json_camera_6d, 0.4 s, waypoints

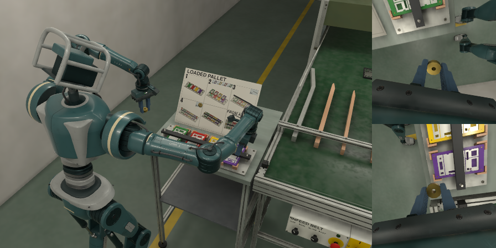R 234 116 1485, -17 75 64, 40 -54 74, 27. L -205 -74 1687, 1 80 60, -78 38 -50, 27. Base. Camera 1121, -1 -80 -60
{"right": {"position": [0.234, 0.116, 1.485], "rotation": [-0.900, -0.385, 0.203, 0.399, -0.544, 0.738], "gripper": 0.027}, "left": {"position": [-0.205, -0.074, 1.687], "rotation": [0.629, 0.463, -0.625, -0.778, 0.381, -0.500], "gripper": 0.027}, "base": [0.000, 0.000, 0.000]}

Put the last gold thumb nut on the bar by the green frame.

{"right": {"position": [0.277, 0.094, 1.532], "rotation": [-0.965, -0.035, -0.260, -0.194, -0.571, 0.798], "gripper": 0.000}, "left": {"position": [-0.123, -0.029, 1.696], "rotation": [0.794, 0.353, -0.495, -0.607, 0.487, -0.628], "gripper": 0.001}, "base": [0.000, 0.000, 0.000]}
